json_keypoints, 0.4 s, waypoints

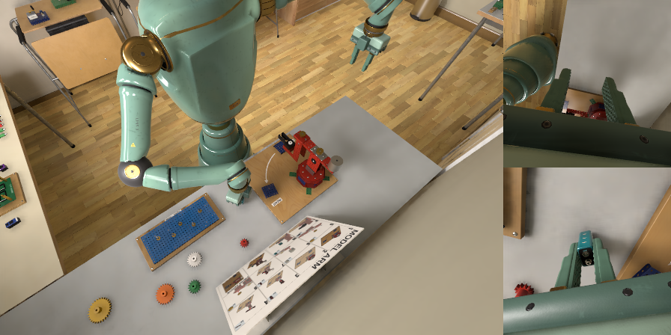R 410 -226 39, 0 0 -100, -38 92 0, 16. L 424 379 323, 0 0 -100, 100 -9 0, 42. Base. Camera 703 -434 913, -36 34 -87, 70 71 -1
{"right": {"points": [409.1, -226.3, 159.3, 416.6, -243.3, 39.3, 402.7, -209.7, 39.2]}, "left": {"points": [424.5, 378.3, 443.2, 455.5, 375.8, 323.2, 393.4, 381.2, 323.2]}, "base": [0.0, 0.0, 0.000]}

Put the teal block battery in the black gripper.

{"right": {"points": [410.6, -227.0, 206.2, 415.1, -236.4, 86.2, 407.4, -217.9, 86.1]}, "left": {"points": [424.4, 378.4, 443.3, 455.4, 376.0, 323.3, 393.4, 381.3, 323.3]}}
